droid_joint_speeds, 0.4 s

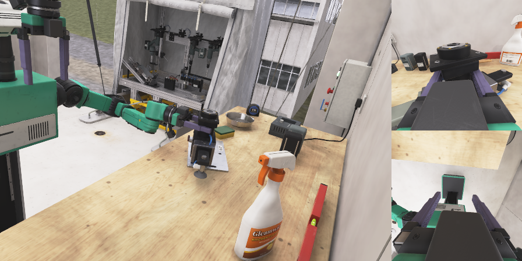R joints 160 15 -124 62 -27 116 -139, 332 -39 311, 0 0 -100, 0 -100 0, 80. L joints -10 67 8 116 -8 -29 75, 585 401 140, 99 13 -2, 13 -99 1, 59. Torso joints 646. Camera 949 -451 507, -41 83 -39, 86 49 15

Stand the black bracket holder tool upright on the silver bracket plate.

[0.00, 0.02, 0.00, 0.03, -0.01, -0.01, 0.00, 0.00, -0.31, -0.10, 0.40, -0.35, 0.26, 0.58, -0.29, 0.38, 0.003]
